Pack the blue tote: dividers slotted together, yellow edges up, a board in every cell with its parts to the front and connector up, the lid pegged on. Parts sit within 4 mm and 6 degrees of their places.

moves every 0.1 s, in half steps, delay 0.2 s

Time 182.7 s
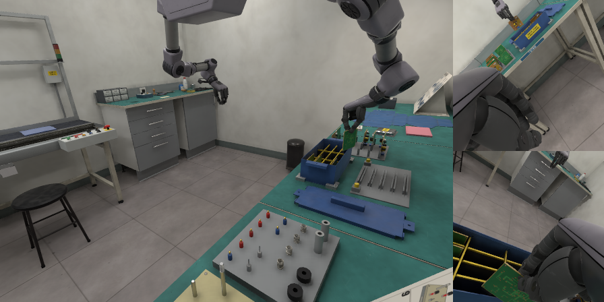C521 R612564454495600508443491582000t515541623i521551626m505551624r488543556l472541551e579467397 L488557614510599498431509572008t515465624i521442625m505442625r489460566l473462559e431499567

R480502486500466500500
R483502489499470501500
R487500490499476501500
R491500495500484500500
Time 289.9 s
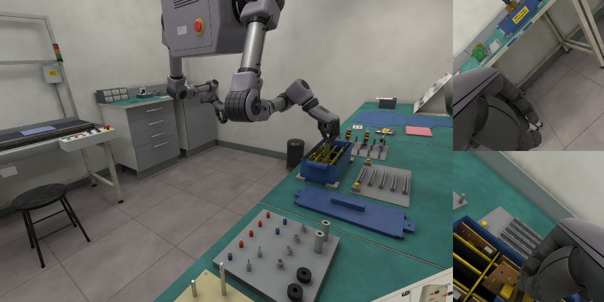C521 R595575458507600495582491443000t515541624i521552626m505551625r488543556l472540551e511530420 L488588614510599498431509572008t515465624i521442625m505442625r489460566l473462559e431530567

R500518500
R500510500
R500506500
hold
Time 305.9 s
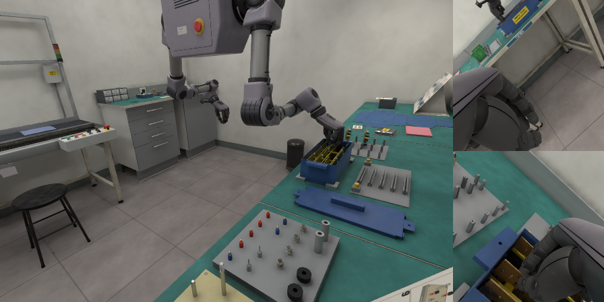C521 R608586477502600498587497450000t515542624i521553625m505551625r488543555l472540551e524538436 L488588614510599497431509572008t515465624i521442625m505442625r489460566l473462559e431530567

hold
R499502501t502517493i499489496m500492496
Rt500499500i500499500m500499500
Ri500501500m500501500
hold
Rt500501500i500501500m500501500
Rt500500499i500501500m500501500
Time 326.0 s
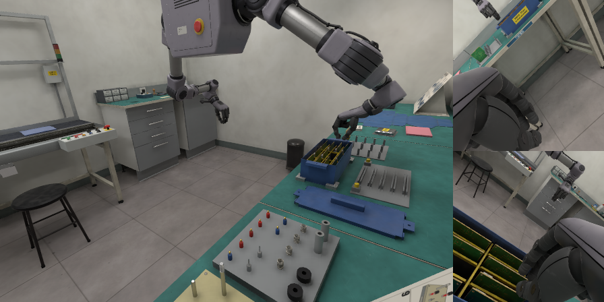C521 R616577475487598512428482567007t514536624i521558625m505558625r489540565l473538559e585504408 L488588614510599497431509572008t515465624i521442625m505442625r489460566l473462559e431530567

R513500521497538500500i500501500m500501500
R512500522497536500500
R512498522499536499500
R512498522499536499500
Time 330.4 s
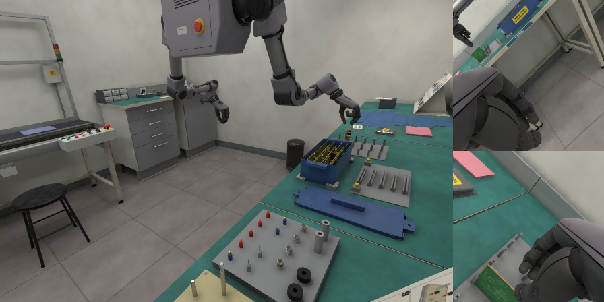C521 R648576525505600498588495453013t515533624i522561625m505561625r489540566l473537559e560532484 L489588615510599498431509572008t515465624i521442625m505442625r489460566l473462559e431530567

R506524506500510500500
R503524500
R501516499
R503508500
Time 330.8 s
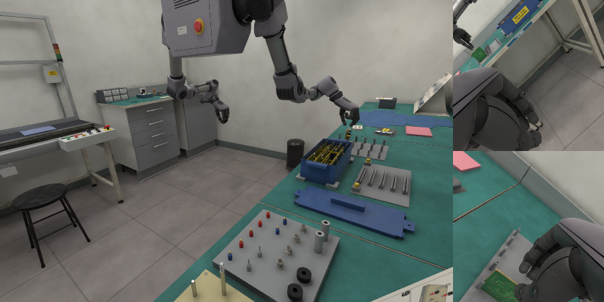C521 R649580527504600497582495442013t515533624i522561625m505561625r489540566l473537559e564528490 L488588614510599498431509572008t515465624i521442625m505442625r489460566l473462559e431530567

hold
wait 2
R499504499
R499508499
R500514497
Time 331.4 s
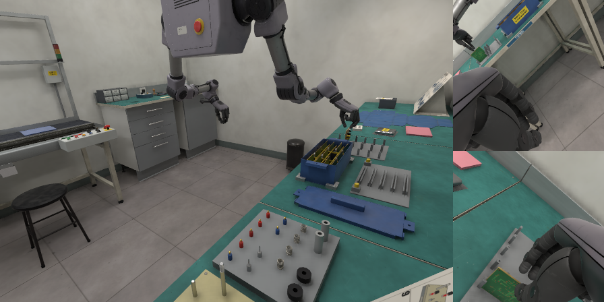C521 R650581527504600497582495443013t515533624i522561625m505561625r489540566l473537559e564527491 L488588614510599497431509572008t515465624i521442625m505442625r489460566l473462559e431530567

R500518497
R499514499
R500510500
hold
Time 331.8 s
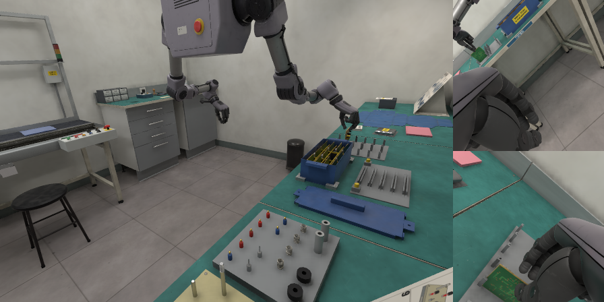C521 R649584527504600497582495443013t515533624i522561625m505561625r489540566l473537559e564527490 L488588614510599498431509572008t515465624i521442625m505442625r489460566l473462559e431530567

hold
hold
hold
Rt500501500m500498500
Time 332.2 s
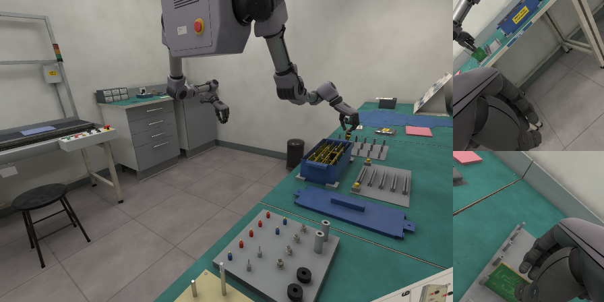C521 R649585527504600497582495443013t515533624i522561625m505561625r489540566l473537559e564527490 L488588614510599498431509572008t515465624i521442625m505442625r489460566l473462559e431530567

Rt500504500i500497500m500495500
Rm500495500
Rt500504501i500497501m500495500
Rt500504500i500496500m500495499
Rt500504500i500496500m500495500
Rt500506500i499494500m500496500
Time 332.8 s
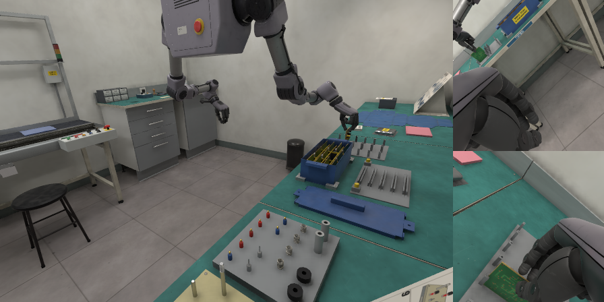C521 R649585527504600497582495443006t515536624i521558625m505556625r489540566l473537559e564527490 L488588614510599498431509572008t515465624i521442625m505442625r489460566l473462559e431530567

Rt500502500m500501500
Rt501507498i500497499m500497498
Rt502520491i499492495m500490494r500500498l500500498
Rt504532483i499486492m500484490r500500497
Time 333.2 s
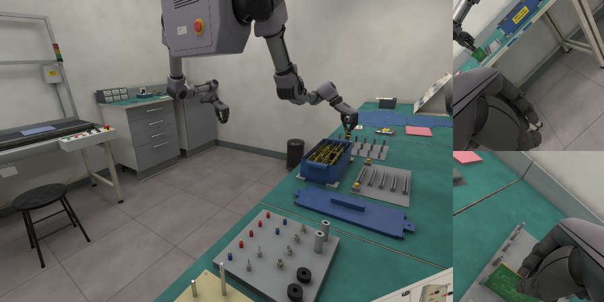C521 R650585527504600497582495443000t515539625i521554626m505553626r489540566l473537559e564527490 L488588614510599498431509572008t515465624i521442625m505442625r489460566l473462559e431530567

Rt505533481i499484491m500483489l500500497
R499496501t505532482i499483492m500482489r500500497
R499490501m500482490r500500497l500500498
R500484500l500500498
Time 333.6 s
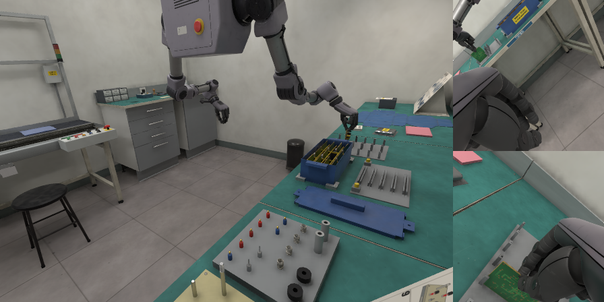C521 R649585527504600497582495443000t515542624i521553624m505552625r489540563l473538557e564527490 L488588614510599497431509572008t515465624i521442625m505442625r489460566l473462559e431530567

R500480500r500500497l500500498
R500476500
R499474501m500482489r500501497l500501498
R500476500
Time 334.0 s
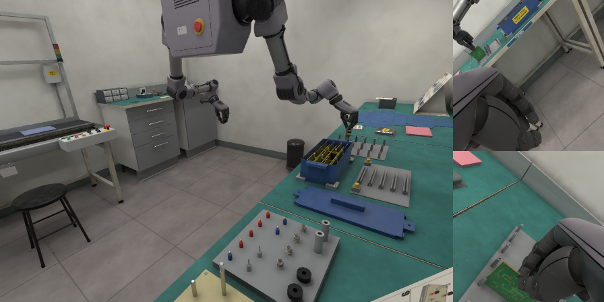C521 R649582527504600497582495443000t515542623i521553625m505552625r489540560l473538555e564528490 L488588614510599497431509572008t515465624i521442625m505442625r489460566l473462559e431530567

R500480500
R500484500r500501499l500501498
R499490501
hold
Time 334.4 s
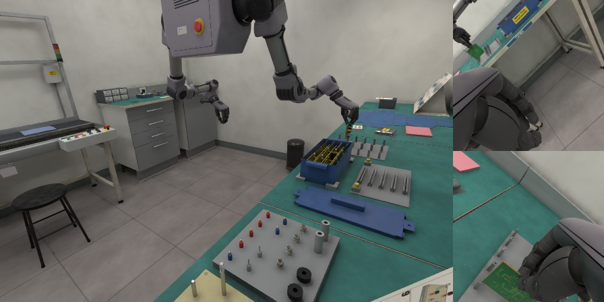C521 R649577527504600497582495443000t515542623i521553625m505552625r488541557l473538553e564528490 L488588614510599497431509572008t515465624i521442625m505442625r489460566l473462559e431530567

Rr500501499l500501499
hold
hold
R501496501 L500496500
R501482501e501484501 L500484500e499484501
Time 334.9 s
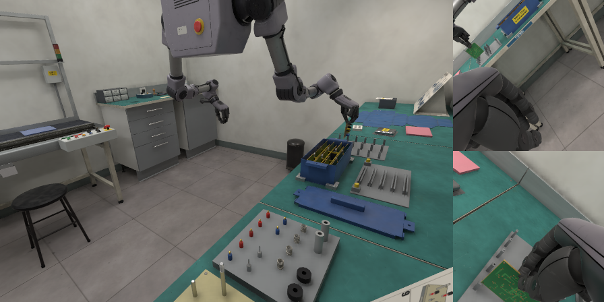C521 R649576527504600497582495443000t515542623i521553625m505551625r488543556l472540551e564528490 L488588614510599498431509572008t515465624i521442625m505442625r489460566l473462559e431530567

R500464500e501466501 L500466500e500466500
R500450500e500454500 L500450500e499454501
R500446500e500454500 L500446500e496452502
R500448500e501456501 L500448500e496454502
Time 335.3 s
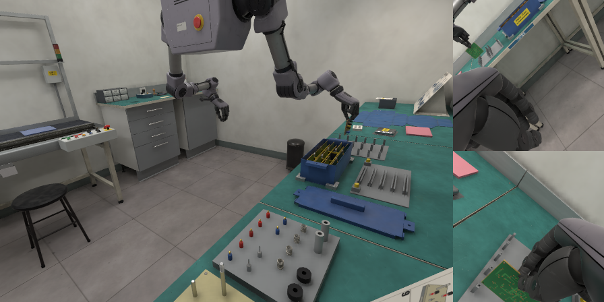C521 R649571527504600497582495443000t515542623i521553625m505551625r488543556l472540551e564525490 L488583614510599498431509572008t515465624i521442625m505442625r489460566l473462559e431527567

R500456500e501456501 L500456500e500456500
R500472500e501458501 L500472500e507462498
hold
hold
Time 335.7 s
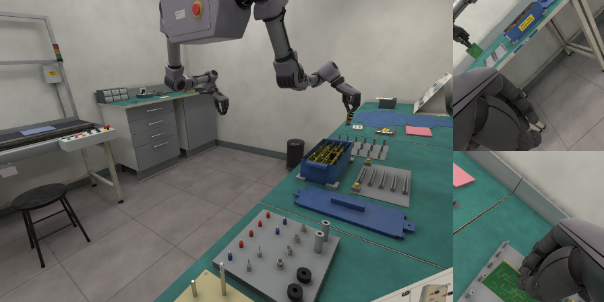C521 R649561527504600497582495443000t515542623i521553625m505551625r488543556l472540551e564516490 L488573614510599498431509572008t515465624i521442625m505442625r489460566l473462559e430518567

hold
hold
hold
R497500494500494500500
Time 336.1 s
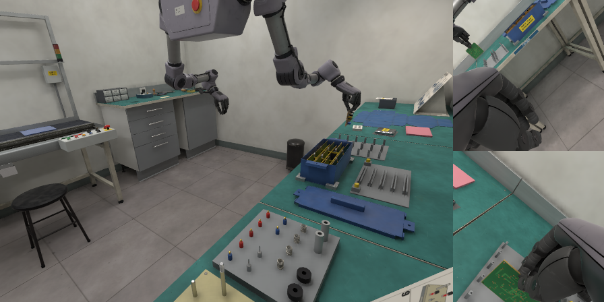C521 R649561527504600497582495443000t515542623i521553625m505551625r488543556l472540551e564513490 L488573614510599497431509572008t515465624i521442625m505442625r489460566l473462559e431515567

R493500487499486499500
R487502479499476499500
R482502475500470500500
R480502472500466500500
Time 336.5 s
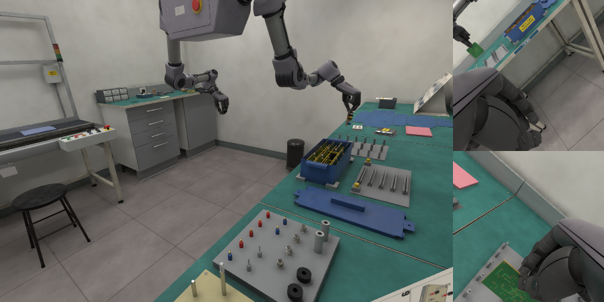C521 R648561526505600497585494448000t515542623i521553625m505551625r488543556l472540551e562514488 L488573614510599497431509572008t515465624i521442625m505442625r489460566l473462559e431515567

R478500471500464500500
R480500469500464500500
R481500471500464500500
R481500471500464500500
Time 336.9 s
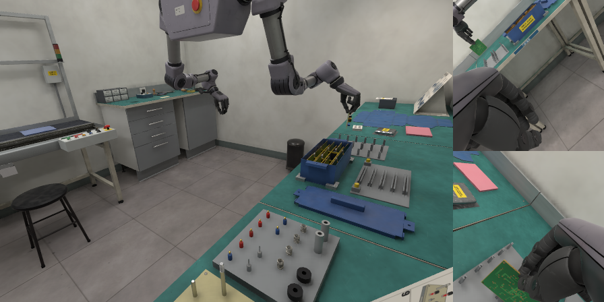C521 R644561520505600498595494470000t515542623i521553625m505551625r488543556l472540551e556520477 L488573614510599497431509572008t515465624i521442625m505442625r489460566l473462559e431515567

R481500471500464500500
R480500469500464500500
R480502469503464500500
R481502471503464500500
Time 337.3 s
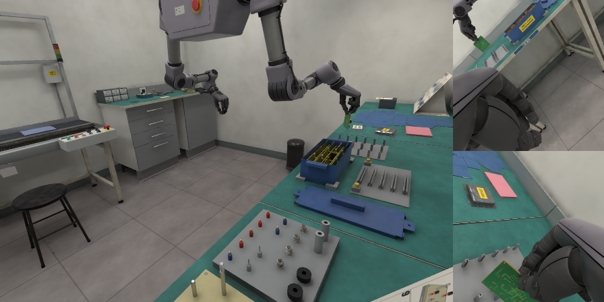C521 R640561514506600499600494496000t515542623i521553625m505551625r488543556l472540551e551524464 L488573614510599497431509572008t515465624i521442625m505442625r489460566l473462559e431515567

R481500471500464500500t506531483m500481488
R480500472500464500500
R480500472500464500500
R482502469500464500500
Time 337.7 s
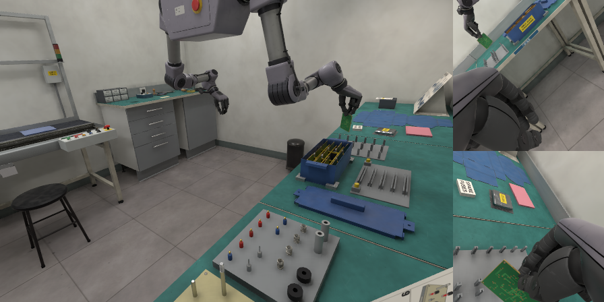C521 R636561508506600501598494521000t515542623i521553625m505551625r488543556l472540551e548524450 L488573614510599497431509572008t515465624i521442625m505442625r489460566l473462559e431515567

R482502469500464500500
R482500469501464501500
R482500469501464501500
R484498471500464500500
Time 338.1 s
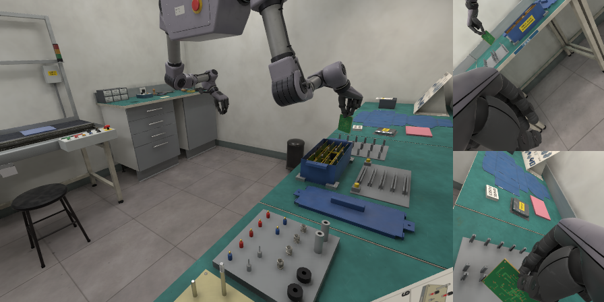C521 R632562502506600502589494546000t516542624i521553625m505550625r488543556l472540551e549522435 L488573614510599497431509572008t515465624i521442625m505442625r489460566l473462559e431515567

R482498472500464500500
R481498471503464500500
R481500471501464501500
R481500471501464501500
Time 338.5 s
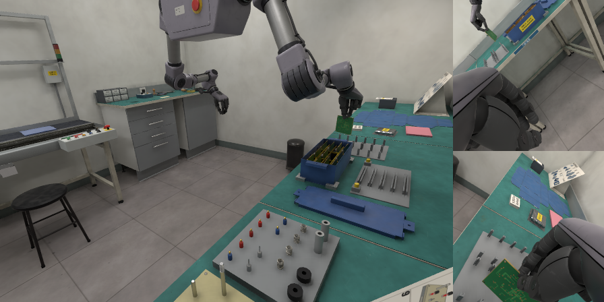C521 R628561496505600504574493567000t516542624i521553625m505550624r488543556l472540551e553515419 L488573614510599497431509572008t515465624i521442625m505442625r489460566l473462559e431515567

R481502471501464501500
R482502469501464501500
R482502469501464501500
R484500471503464500500
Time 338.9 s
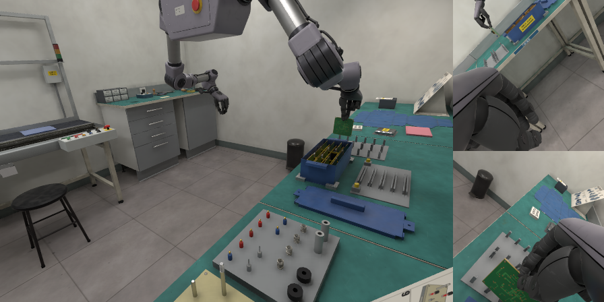C521 R624562490504600506554493584000t516542624i521553625m505550624r488543556l472540551e560504404 L488573614510599497431509572008t515465624i521442625m505442625r489460566l473462559e431515567

R482500469501464499500
R482500469500464500500
R481502471501464501500
R481502471501464501500
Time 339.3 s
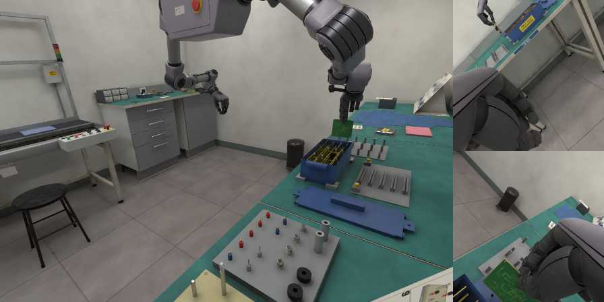C521 R620562484503600507531492595000t516542624i521553625m505550624r488543556l472540551e569489395 L488573614510599497431509572008t515465624i521442625m505442625r489460566l473462559e431515567

R481502468501464501500
R482502469500464503500
R484502473500464503500
R482502472501464501500
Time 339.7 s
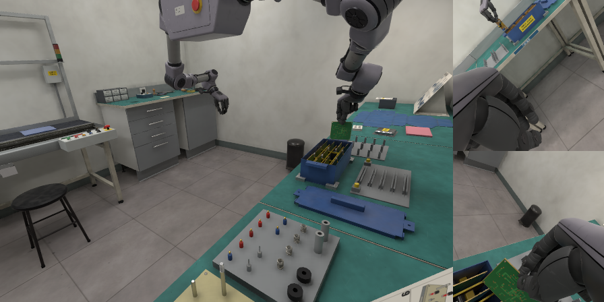C521 R616562478500600509506491599000t516542624i521553625m505550624r488543556l472540551e580473392 L488573614510599497431509572008t515465624i521442625m505442625r489460566l473462559e431515567

R481500471501464501500t504531483m500483489
R482500472500464500500
R481500474500462503500
R480502472500462503500
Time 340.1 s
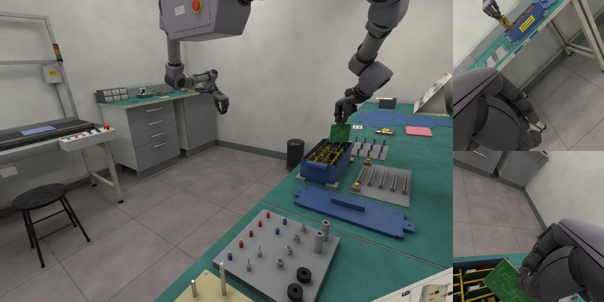C521 R612563472498600509481490598000t516542624i521553625m505550624r488543556l472540551e590461395 L488573614510599497431509572008t515465624i521442625m505442625r489460566l473462559e431515567

R481500471501462501500
R481500471501464501500
R481500471501464501500
R480502472501464501500
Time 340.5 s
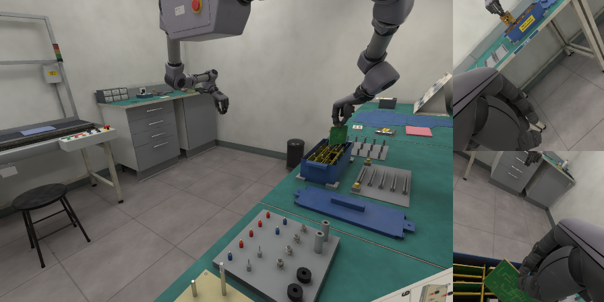C521 R608563467495599509456490589000t516542624i521553625m505550624r488543556l472540551e592459396 L488573614510599497431509572008t515465624i521442625m505442625r489460566l473462559e431515567

R481502474500464500500
R482500472499464501500
R481500471499464501500
R481502471501466501500
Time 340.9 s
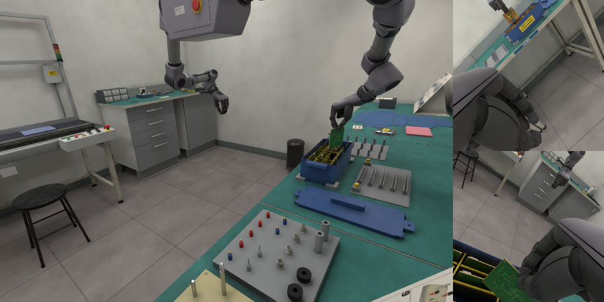C521 R604563461493599509435489575000t516542624i521553625m505550624r488543556l472540551e591461396 L488573614510599497431509572008t515465624i521442625m505442625r489460566l473462559e431515567

R484504473501470501500
R490502482500476500500
R491500489500484500500t503531483
hold
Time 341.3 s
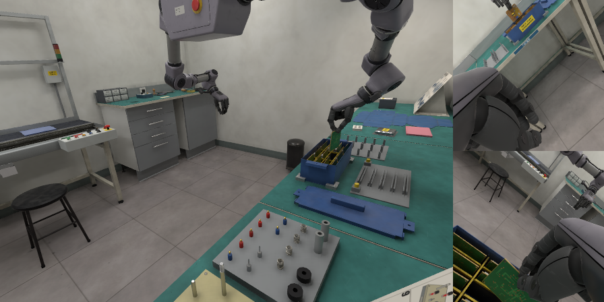C521 R600564455490599508420488558000t516542624i521553625m505550624r488543556l472540551e590464395 L488573614510599497431509572008t515465624i521442625m505442625r489460566l473462559e431515567

hold
hold
R501502499499492499500
R503504497499486499500
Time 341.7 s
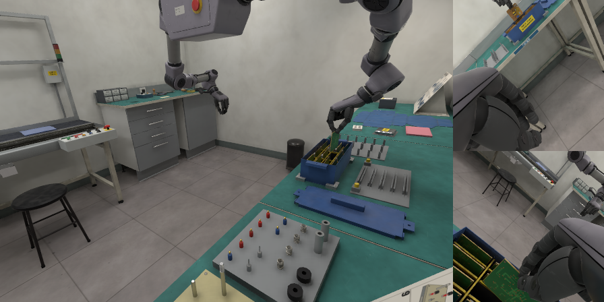C521 R600564454490599507417488554000t515542623i521553625m505550624r488543556l472540551e589464395 L488573614510599498431509572008t515465624i521442625m505442625r489460566l473462559e431515567

R503510497499484499500
R501516499500486500500
R500522500500490500500
R499528501
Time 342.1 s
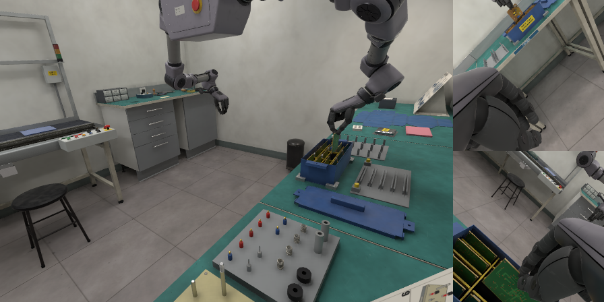C521 R600565454490599506412489547000t515542623i521553625m505550624r488543556l472540551e587469395 L488573614510599498431509572008t515465624i521442625m505442625r489460566l473462559e431515567

R500530500
R501532501
R501532501
R500530500
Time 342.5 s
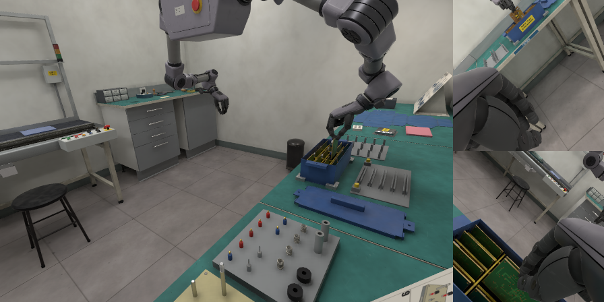C521 R600571454490599506411488544000t515542623i521553625m505550624r488543556l472540551e581480397 L488573614510599498431509572008t515465624i521442625m505442625r489460566l473462559e431515567

R499528499
R501526499
R501520501
R500512503
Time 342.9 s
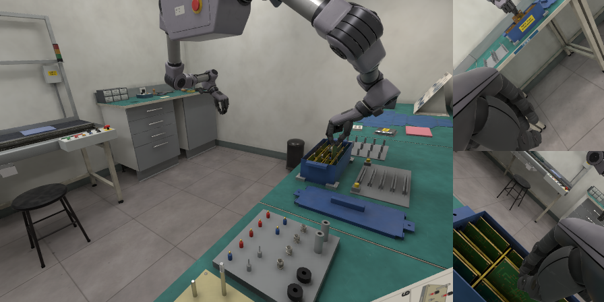C521 R600577454490599505411488544000t515542623i521553625m505550624r488543556l472540551e577488400 L488573614510599498431509572008t515465624i521442625m505442625r489460566l473462559e431515567

hold
hold
hold
hold
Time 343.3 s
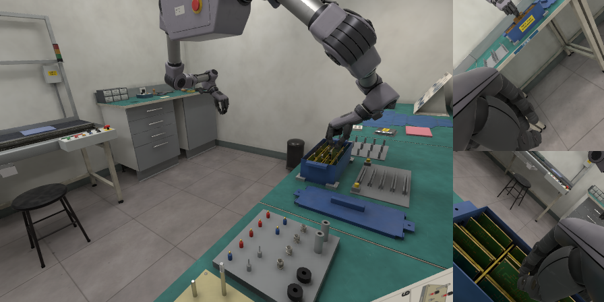C521 R600579454490599505411489544000t515542623i521553625m505550624r488543556l472540551e575492402 L488573614510599498431509572008t515465624i521442625m505442625r489460566l473462559e431515567

R499502499
R499504499
R499510499501500501500
R499512501
R499514501503500503500
R499514501
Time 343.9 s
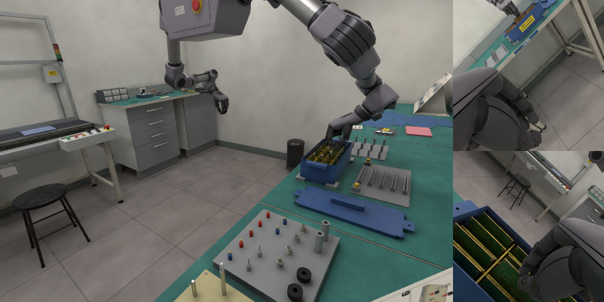C521 R600580454490599506411488544000t515542623i521553625m505550624r488543556l472540551e575493402 L488573614510599497431509572008t515465624i521442625m505442625r489460566l473462559e431515567

R500514500503498503500
R500516500
R500514500501500501500
R499512499500500503500
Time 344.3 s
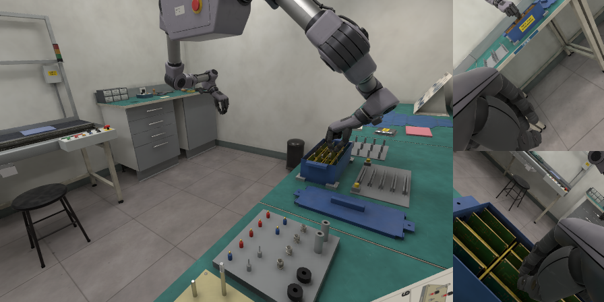C521 R600583454488599507411486543000t515542623i521553625m505550624r488543556l472540551e573496405 L488573614510599498431509572008t515465624i521442625m505442625r489460566l473462559e431515567

R500508500
R500506500501500501500
hold
Rt502531484
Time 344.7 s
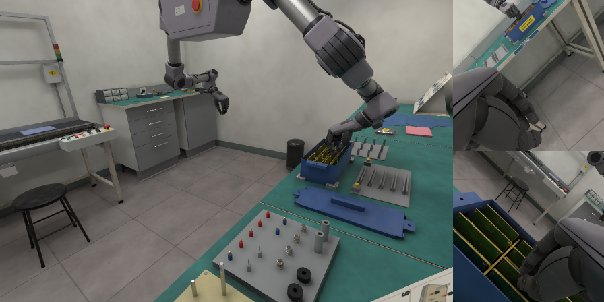C521 R600586454486599508411484543000t515542623i521553625m505550624r488543556l472540551e573499407 L488573614510599498431509572008t515465624i521442625m505442625r489460566l473462559e431515567

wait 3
R500504500t502524489i499487494m500487492
Rt500508497i500496498m500495497
R499506501t500499500i500501500m500501500
hold
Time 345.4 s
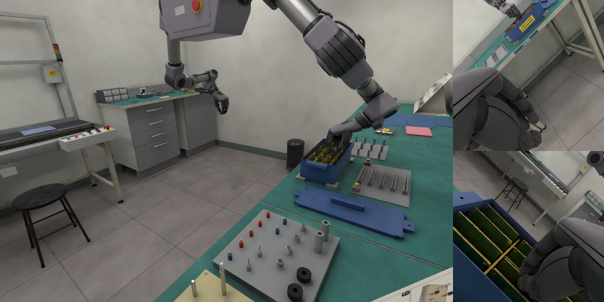C521 R600586454486599509411484543000t515542624i521553625m505550624r488543556l472540551e573499407 L488573614510599497431509572008t515465624i521442625m505442625r489460566l473462559e431515567

Rt500499500
Ri500501500m500501500
Rt500499500i500502500m500502500
hold
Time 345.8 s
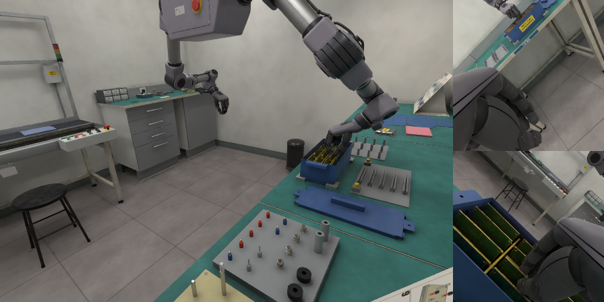C521 R600586454486599509411484543000t515539624i521555625m505552625r488543556l472540551e573499408 L488573614510599498431509572008t515465624i521442625m505442625r489460566l473462559e431515567

hold
hold
R500498500t500499500i500499500
R499494499
R499492499m500502500r500499503l500499502
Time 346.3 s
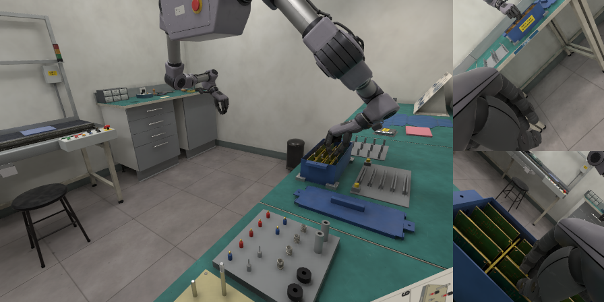C521 R600586454486599509411484543002t515539624i521557625m505554625r488543556l472540551e572499408 L488573614510599498431509572008t515465624i521442625m505442625r489460566l473462559e431515567

R500490500t500499500m500503500r500499505l500499504
R499488501i500501500r500499505l500499504
R500484500r500499506l500499505
R501472499t500499500r500499505l500499504
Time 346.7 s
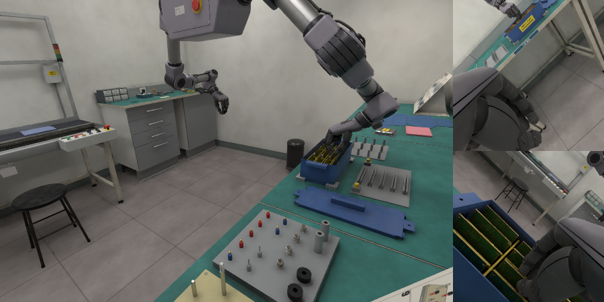C521 R599585454486599508411484543003t515538624i521556625m505555625r488542558l472539552e573498407 L488573614510599497431509572008t515465624i521442625m505442625r489460566l473462559e431515567

R503464500t500498500i500501500m500501500r500499504l500499504
R503466503500508500500r500499503
R506476506499516501500t500497500i500502500m500502500
R509486505497526500500r500500501l500500501
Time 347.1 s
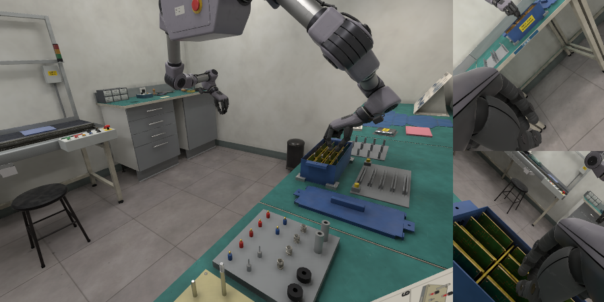C521 R600580454486599508411484543005t515537624i521557625m505557625r489540564l473538558e575493403 L488573614510599497431509572008t515465624i521442625m505442625r489460566l473462559e431515567

R511494508497532500500t500498500i500503500m500503500
R511500508497536500500t500498500
R512500511497536500500t500498500i500503500m500503500
R512500511496536499500t500498500
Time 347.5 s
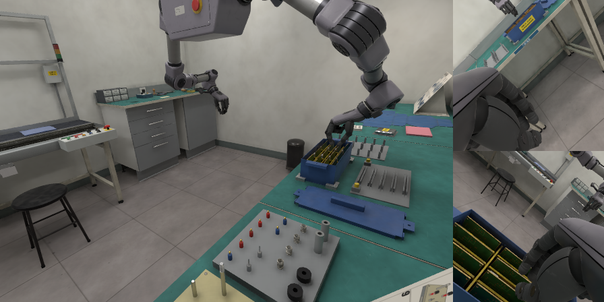C521 R601576455488599508419485557010t515534624i522559625m505559625r489540566l473538559e578486399 L488573614510599497431509572008t515465624i521442625m505442625r489460566l473462559e431515567

R512500511497536497500t500498500i500502500m500502500
R512500511499538499500t500497500i500502500m500502500
R513498510497536500500i500502500m500502500
R514498511497536500500t500497500i500503500m500503500
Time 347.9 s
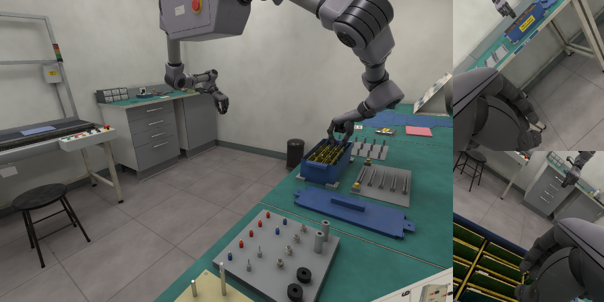C521 R604576458491599509437487576015t515532624i522562625m505562625r489540566l473538560e579481396 L488573614510599497431509572008t515465624i521442625m505442625r489460566l473462559e431515567

R513498512497536500500
R512500511496536499500t500497500i500503500m500503500
R510498510496534499500
R511500508497536497500t500497500i500503500m500503500
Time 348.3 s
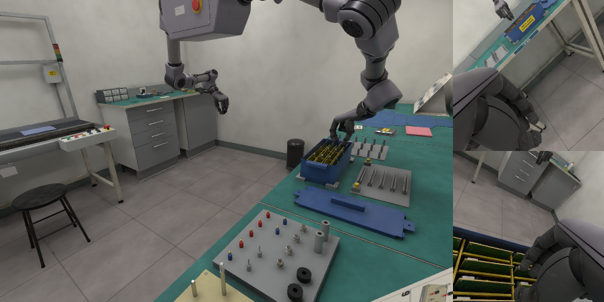C521 R607576460493599508459489591022t515529624i522565625m505565625r489540566l473538560e580477394 L488573614510599497431509572008t515465624i521442625m505442625r489460566l473462559e431515567

R513500510497536497500
R513500510496536499500t500497500i500503500m500503500
R512500511497536500500
R512500511497536500500t500497500i500503500m500503500
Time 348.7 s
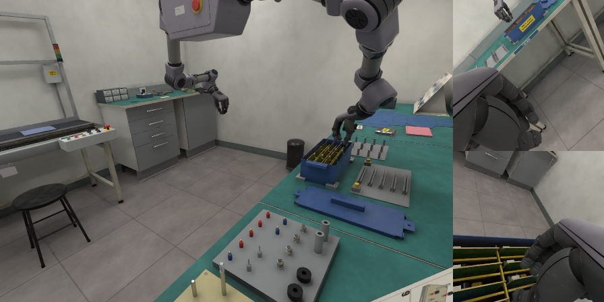C521 R609576462496600507483492598027t515526624i522568625m505568625r489540566l473538560e580473392 L488573614510599497431509572008t515465624i521442625m505442625r489460566l473462559e431515567

R512500511496536499500
R510500513496536499500t501497500i500503500m500503500
R510500513497536497500
R512500511497536497500t500497500i500503500m500503500
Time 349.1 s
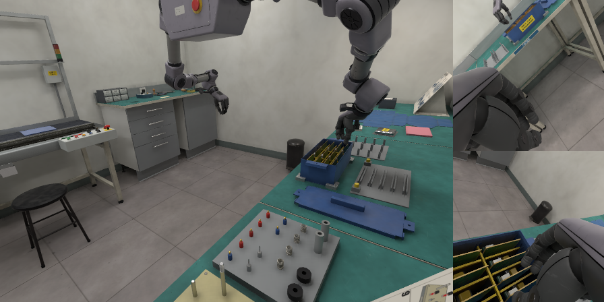C521 R612576464497600505509495599033t514523624i523571625m505571625r489540566l473538560e576475390 L488573614510599497431509572008t515465624i521442625m505442625r489460566l473462559e431515567

R512500511496536499500
R513500512496536499500t500497500i500503500m500503500
R513500512497538497500
R513498510497536497500t500497500i500502500m500502500
